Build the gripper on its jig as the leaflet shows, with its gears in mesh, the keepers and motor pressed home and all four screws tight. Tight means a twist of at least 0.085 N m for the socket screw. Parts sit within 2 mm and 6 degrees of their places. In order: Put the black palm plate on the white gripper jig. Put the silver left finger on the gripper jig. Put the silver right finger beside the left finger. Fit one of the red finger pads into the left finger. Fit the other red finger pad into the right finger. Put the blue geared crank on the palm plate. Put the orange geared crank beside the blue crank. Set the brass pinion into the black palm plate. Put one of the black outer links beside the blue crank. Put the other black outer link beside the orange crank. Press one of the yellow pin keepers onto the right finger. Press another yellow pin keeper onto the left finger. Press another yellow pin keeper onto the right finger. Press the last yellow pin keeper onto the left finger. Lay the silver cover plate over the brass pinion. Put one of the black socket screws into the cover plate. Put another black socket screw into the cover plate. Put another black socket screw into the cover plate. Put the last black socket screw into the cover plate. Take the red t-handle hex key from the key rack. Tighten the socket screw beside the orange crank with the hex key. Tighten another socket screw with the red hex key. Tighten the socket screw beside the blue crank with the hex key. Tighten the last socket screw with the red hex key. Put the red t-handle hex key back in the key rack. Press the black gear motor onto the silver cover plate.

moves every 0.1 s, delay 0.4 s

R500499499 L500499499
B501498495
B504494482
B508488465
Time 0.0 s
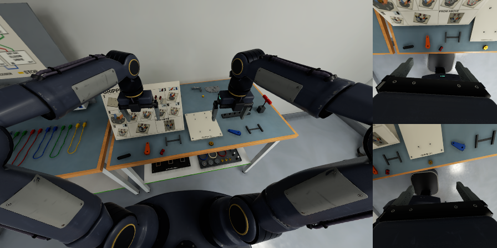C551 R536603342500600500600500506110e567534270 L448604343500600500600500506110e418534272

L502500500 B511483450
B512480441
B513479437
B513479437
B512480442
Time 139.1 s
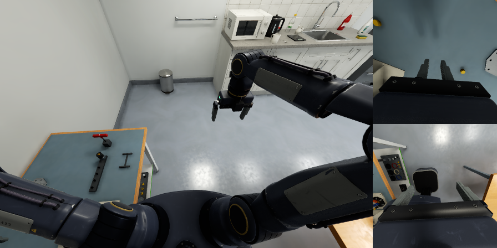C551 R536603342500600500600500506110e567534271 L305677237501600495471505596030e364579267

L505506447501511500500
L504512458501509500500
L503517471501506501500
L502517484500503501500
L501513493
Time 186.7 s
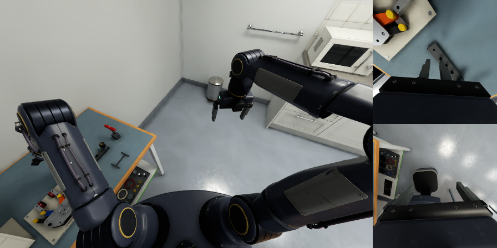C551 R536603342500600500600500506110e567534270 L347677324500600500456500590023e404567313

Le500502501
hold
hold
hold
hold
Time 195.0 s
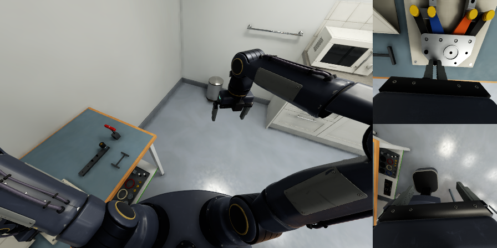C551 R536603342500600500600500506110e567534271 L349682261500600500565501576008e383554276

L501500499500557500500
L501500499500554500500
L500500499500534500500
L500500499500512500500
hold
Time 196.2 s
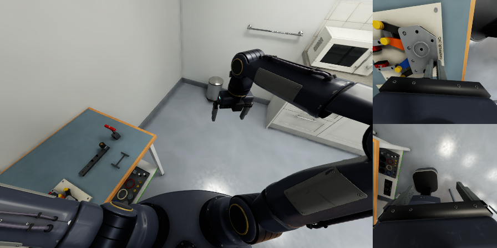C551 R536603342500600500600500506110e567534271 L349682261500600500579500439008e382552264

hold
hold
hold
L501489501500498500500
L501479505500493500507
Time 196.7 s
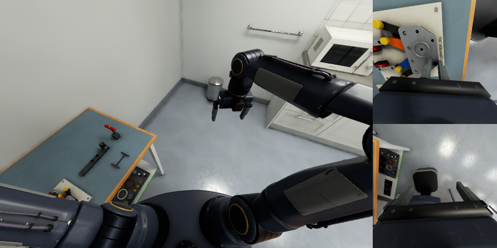C551 R536603342500600500600500506110e567534271 L349682261500600500579500439016e382552264

L501480517500480500500
L501488531500466500500
L500494542500455500500
L501498548501448500500e509504539
L500500549500445500500e511507543
L500500550500444500500e513509543
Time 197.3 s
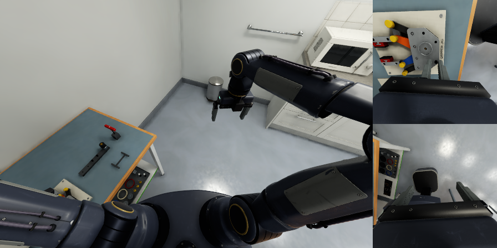C551 R536603342500600500600500506110e567534271 L349675267500600500590500457017e387548268

L501500550500445500500e516511542
L501499550500445500500e518513543
L500499549500445501500e520516543
L500500549501445501500e522519542
L501500548501447500500
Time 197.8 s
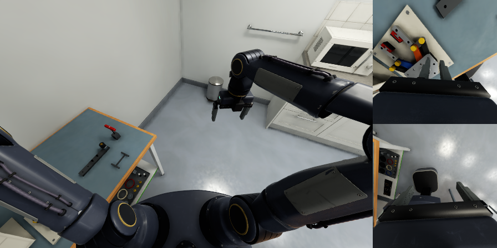C551 R536603342500600500600500506110e567534270 L350675293500600500586500551023e395552290

L501500546501449500500
L501502541500454500500
L500505534500461500500
L500511527501470500500
L501516518501479501500
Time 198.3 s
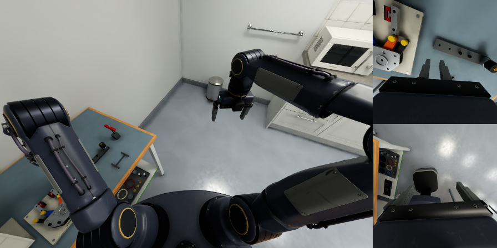C551 R536603342500600500600500506110e567534270 L350675320500600500502500600023e407563311

L500517509500488500500
L500514504500495500500
L500508500
hold
hold
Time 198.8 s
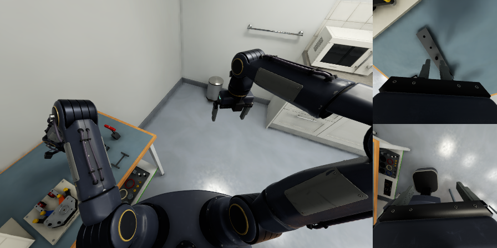C551 R536603342500600500600500506110e567534270 L351680335500600499447500585023e410574321

hold
hold
hold
hold
L500499499
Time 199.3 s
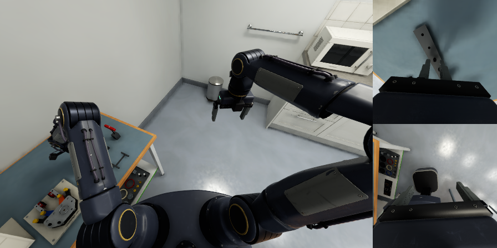C551 R536603342500600500600500506110e567534270 L350683335500600500445500583023e410575322

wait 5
L500504498
L500508498
L500508498
L500506499501500500500
hold
hold
hold
L501499499500500500477
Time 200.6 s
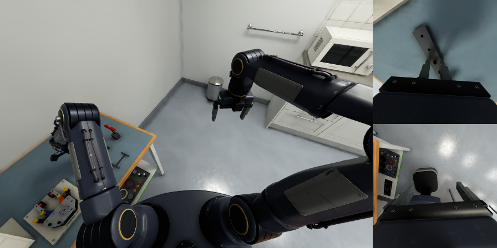C551 R536603342500600500600500506110e567534270 L350687335500600500445500583023e408577322

hold
hold
hold
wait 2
L500500499
hold
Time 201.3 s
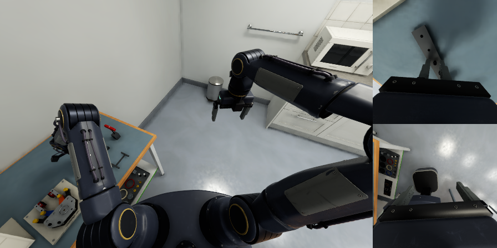C551 R536603342500600500600500506110e567534270 L350687335500600500445500583011e408577322

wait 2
L500491499e505497501
L501481498500498500500
L502473492500491500500
L502471484500481500500
L503478474500467500500
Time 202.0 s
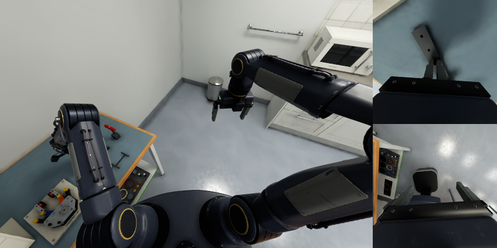C551 R536603342500600500600500506110e567534270 L350687335500600500445500583008e409577322

L504488466500457500500
L504494463500452500500e508497501
L504496461500450500500e506501503
L505497462500450500500
L505497460500449500500
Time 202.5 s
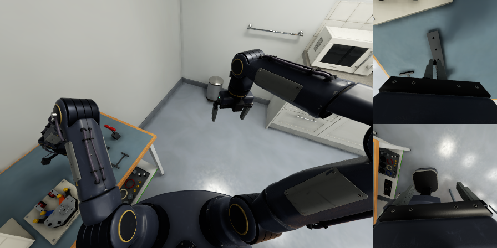C551 R536603342500600500600500506110e567534270 L351675327500600500418500557008e413569319

L504497461500450500500
L504497461499450500500e498506503
L504497460499449500500e496507503
L505497461500451500500e493507502
L505497462500452500500e491507501
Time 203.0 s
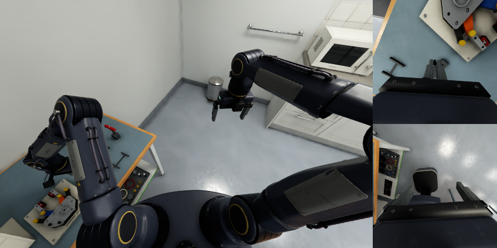C551 R536603342500600500600500506110e567534270 L353673306500600501406500467008e414568319

L504497464500455500500e490507500
L503498468500459500500e489507499
L503500474500466500500e489507499
L503505478500473500500e488509499
L502510484500480500500
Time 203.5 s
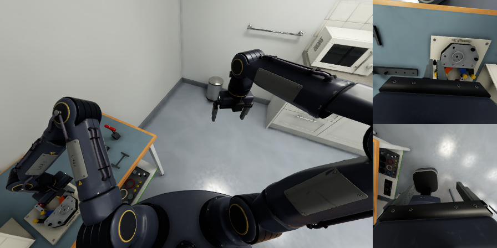C551 R536603342500600500600500506110e567534270 L354672285499600500471500404008e410572320

L502512491500489500500
L501511496500496500500
L500507498
hold
hold
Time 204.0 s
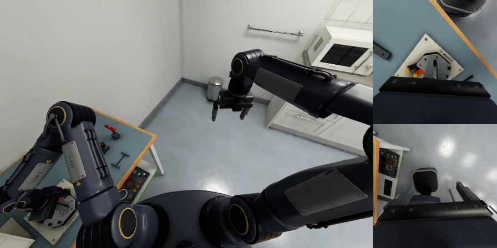C551 R536603342500600500600500506110e567534270 L355675274499600500523500403008e404576319

hold
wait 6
L501502499
L501504499500499500500
L501505499
L501504499
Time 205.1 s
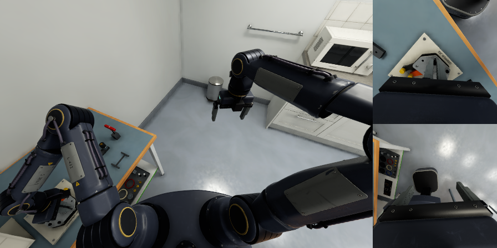C551 R536603342500600500600500506110e567534270 L355677273499600500525500403008e403577319

L501506499
L501507499
L500504499
hold
hold
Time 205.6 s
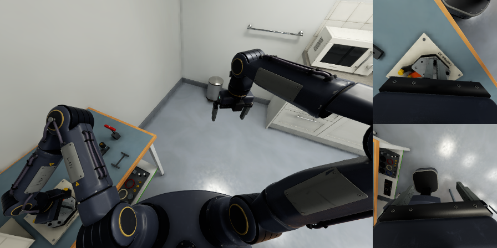C551 R536603342500600500600500506110e567534270 L356680273500600500526500403008e402579320

L500500499500525500500e499498499
L500501499500549500500
L500501499500557500500
L500501500500558500500e497489491
L500501500500559500500
L500501500500560500500e496488490
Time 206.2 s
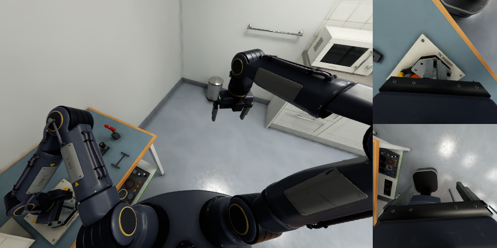C551 R536603342500600500600500506110e567534270 L355681273500600500501500400008e400578319

L500501500500559500500
L500501500501558500500e495487488
L501501500501558500500
L501501500500559500500
L501501500500558500500
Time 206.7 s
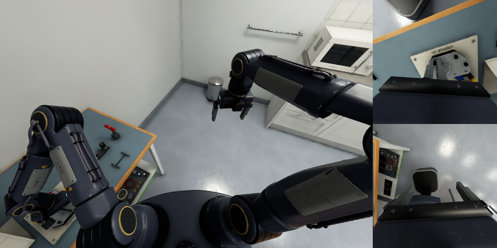C551 R536603342500600500600500506110e567534271 L355681273500600500412500453008e398571313

L501501500500559499500e494487483
L501501500500559499500
L502501500501559499500e493488482
L502501500501559500500
L502500500500559500500
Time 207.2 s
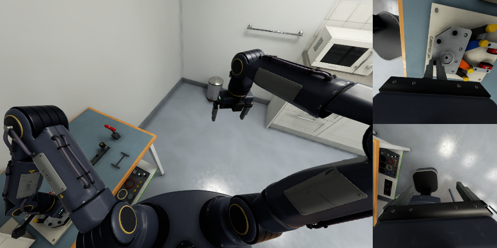C551 R536603342500600500600500506110e567534271 L355681273499600500418500557008e395563304

L502500500500559499500
L502500500500558499500
L502500499500559499500e494492480
L502500499501558500500
L502500499501559500500
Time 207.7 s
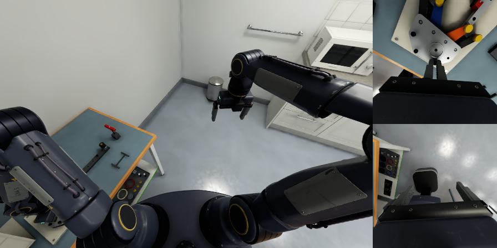C551 R536603342500600500600500506110e567534271 L355682273500600500513500599008e392557294

L502500499500557500500e495496484
L502500499500559500500
L501500499500558500500
L501500499500557500500
L501500499500555500500
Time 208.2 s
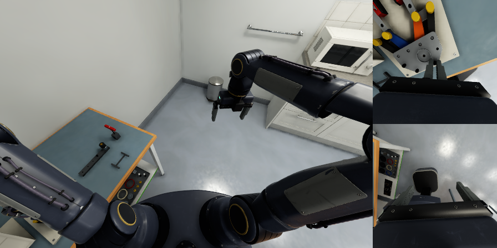C551 R536603342500600500600500506110e567534271 L355682274500600500594500533008e389552282

L501500499500533500500
L501500499500512500500
hold
hold
L500500499500499500510
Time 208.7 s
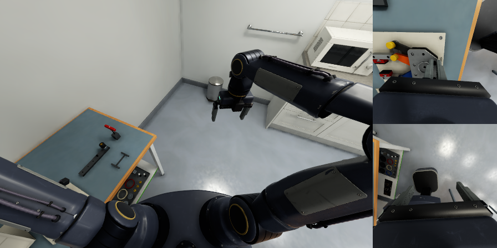C551 R536603342500600500600500506110e567534271 L355682274500600500577500436008e386551274

L500500499500499500508
hold
hold
hold
L501499499
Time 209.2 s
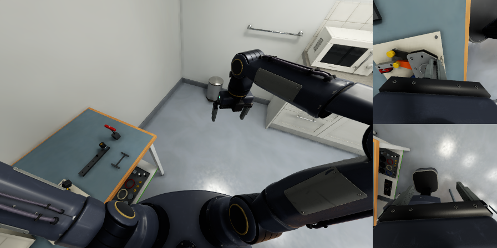C551 R536603342500600500600500506110e567534271 L355682274500600500574500433008e386551274

hold
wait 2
L500490500500499500500
L500481503500495500508
L501481513500483500500
L500486524500471500500e516496520
